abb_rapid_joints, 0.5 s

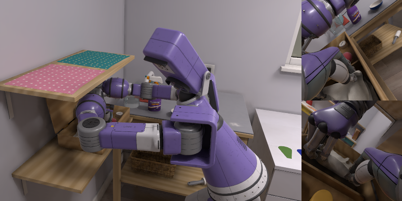R joints 103 33 -63 55 124 -78 -77, 612 -113 47, 0 36 -93, -1 93 36, 0, tips 15 42 124, 21 51 126, 7 51 125, -12 47 122. L joints 116 15 -85 86 97 -61 -21, 495 -114 48, 0 4 -100, -1 100 4, 0, tips 15 -38 125, 22 -51 126, 9 -52 127, -13 -48 122. Torso joints 355. Base. Camera 44 897 676, 21 -89 -40, -97 -25 6
T_ROB_R: MoveAbsJ [103.2,32.9,-63.3,54.7,123.8,-78.0,-77.4], vmax, fine, tool0;
T_ROB_R: g_MoveTo 0.0;
T_ROB_R: Set_thumb [14.9,41.5,124.2];
T_ROB_R: Set_index [21.3,51.2,125.9];
T_ROB_R: Set_middle [7.1,50.7,125.1];
T_ROB_R: Set_ring [-12.3,47.2,121.5];
T_ROB_L: MoveAbsJ [116.4,14.8,-84.8,85.9,96.7,-60.9,-21.4], vmax, fine, tool0;
T_ROB_L: g_MoveTo 0.0;
T_ROB_L: Set_thumb [15.2,-38.1,125.4];
T_ROB_L: Set_index [22.0,-51.2,126.0];
T_ROB_L: Set_middle [8.8,-51.5,126.5];
T_ROB_L: Set_ring [-12.6,-47.7,122.1];
Set_torso [354.9];
Set_base [0.0,0.0,0.0];

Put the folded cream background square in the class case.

T_ROB_R: MoveAbsJ [102.8,32.7,-62.8,53.5,124.5,-78.5,-78.5], vmax, fine, tool0;
T_ROB_R: Set_thumb [20.1,77.6,104.0];
T_ROB_R: Set_index [18.7,27.4,113.9];
T_ROB_R: Set_middle [5.3,40.5,119.5];
T_ROB_R: Set_ring [-12.3,47.1,121.5];
T_ROB_L: MoveAbsJ [117.7,12.3,-86.0,83.8,96.0,-63.3,-20.3], vmax, fine, tool0;
T_ROB_L: Set_thumb [19.8,-78.6,103.8];
T_ROB_L: Set_index [18.3,-28.5,114.9];
T_ROB_L: Set_middle [4.7,-38.1,118.8];
T_ROB_L: Set_ring [-12.5,-47.2,121.9];
